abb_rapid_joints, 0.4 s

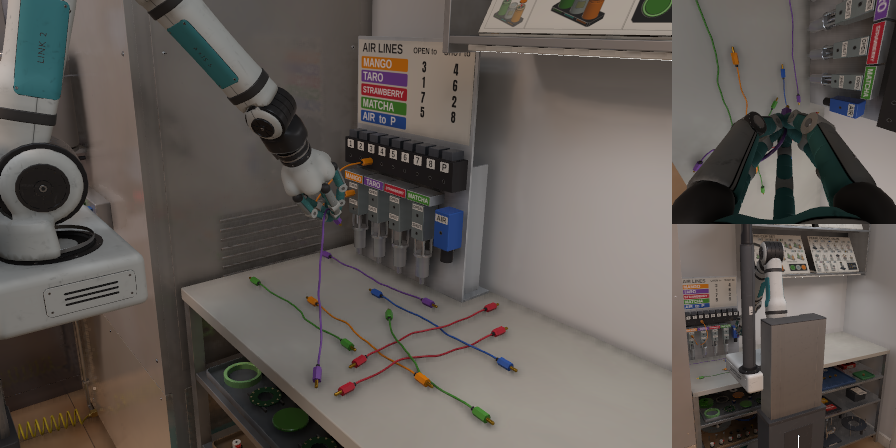R joints 7 4 135 58 14 -4, 558 -13 244, 56 13 -82, 48 -85 20, 4, tips 0 -10 147, 9 -3 147, 6 9 146, -5 9 148, -9 -1 148. Torso joints 764. Base. Camera -84 -932 594, 55 77 -32, 81 -58 0
MoveAbsJ [7.5,4.3,134.7,57.6,13.8,-3.9], vmax, fine, tool0;
g_MoveTo 4.4;
Set_thumb [0.0,-10.0,147.5];
Set_index [9.1,-3.3,147.2];
Set_middle [5.9,8.6,146.4];
Set_ring [-5.3,8.6,148.2];
Set_little [-9.3,-1.5,148.3];
Set_torso [763.7];
Set_base [0.0,0.0,0.0];

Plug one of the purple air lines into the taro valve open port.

MoveAbsJ [7.7,1.9,132.0,50.3,4.3,12.7], vmax, fine, tool0;
g_MoveTo 0.0;
Set_thumb [0.0,-6.3,145.9];
Set_index [4.1,-1.8,145.1];
Set_middle [2.9,5.6,142.9];
Set_ring [-1.3,0.9,143.6];
Set_little [-0.3,2.0,143.3];
Set_base [-0.2,0.0,0.0];
